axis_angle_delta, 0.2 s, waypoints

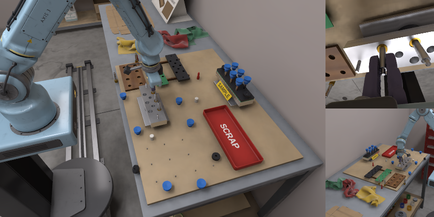R 503 49 100, 0 1 -100, 0 -100 -1, 8. Base. Camera 368 -617 683, 18 66 -73, 96 -27 -2

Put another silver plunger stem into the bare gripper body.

position: 0.0 0.0 -0.4; rotation: 0.13 -0.92 0.38 0.1; gripper: 0.0
base: 0.0 0.0 0.0
